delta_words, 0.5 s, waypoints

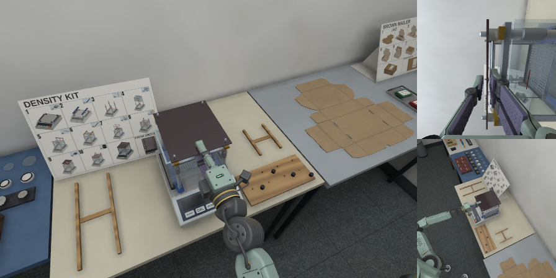R -15 475 370, -39 0 92, 0 100 0, 12. Base. Camera 1542, 1 76 65, 100 -1 0

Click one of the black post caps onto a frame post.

R right 19 up 2 near 44 tipnear 4 tipright 2 B500500500
